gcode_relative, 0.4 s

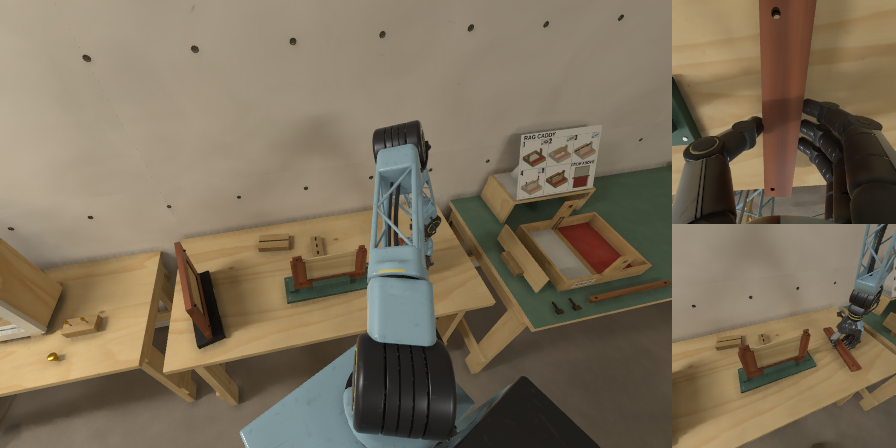R 441 -563 62, -1 0 -100, -53 -85 1, 44, tips 0 -38 176, 30 30 178, 0 29 178, -30 29 178. Camera 4 157 1178, 54 -39 -74, -59 -81 0

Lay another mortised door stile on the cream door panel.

G91 G1 X-0.5 Y-0.5 Z32.4 A-2.4 B-4.5 C-1.5 S29.6
